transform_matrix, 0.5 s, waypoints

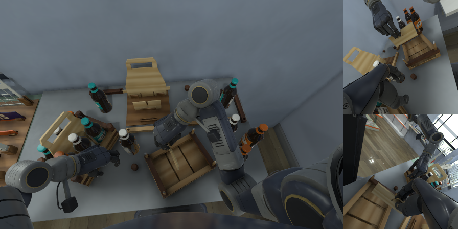R 297 -14 183, 1 0 -100, -36 93 0, 0, tips 16 38 124, 24 53 125, 7 52 125, -10 43 55, -22 42 50. L 250 203 132, -1 0 -100, -58 81 0, 41, tips 15 -19 124, 24 -75 125, 6 -74 125, -10 -40 66, -21 -39 59. Base. Head -6 60. Camera 98 -6 735, 49 -5 -87, -10 -99 0
right matrix: -0.935 -0.355 0.008 0.297 -0.355 0.935 0.002 -0.014 -0.009 -0.001 -1.000 0.183; gripper: 0.000; thumb: 0.016 0.038 0.124; index: 0.024 0.053 0.125; middle: 0.007 0.052 0.125; ring: -0.010 0.043 0.055; little: -0.022 0.042 0.050
left matrix: -0.813 -0.582 -0.008 0.250 -0.582 0.813 -0.001 0.203 0.007 0.004 -1.000 0.132; gripper: 0.041; thumb: 0.015 -0.019 0.124; index: 0.024 -0.075 0.125; middle: 0.006 -0.074 0.125; ring: -0.010 -0.040 0.066; little: -0.021 -0.039 0.059
base: 0.000 0.000 0.000
head: -0.100 1.050

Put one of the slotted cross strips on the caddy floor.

right matrix: -0.923 -0.386 0.002 0.276 -0.386 0.923 0.000 -0.016 -0.002 -0.001 -1.000 0.136; thumb: 0.017 0.050 0.120; index: 0.022 0.048 0.123; middle: 0.006 0.047 0.123; ring: -0.010 0.044 0.055; little: -0.021 0.041 0.051
left matrix: -0.813 -0.582 -0.009 0.250 -0.582 0.813 0.000 0.203 0.008 0.005 -1.000 0.132
head: -0.102 1.049
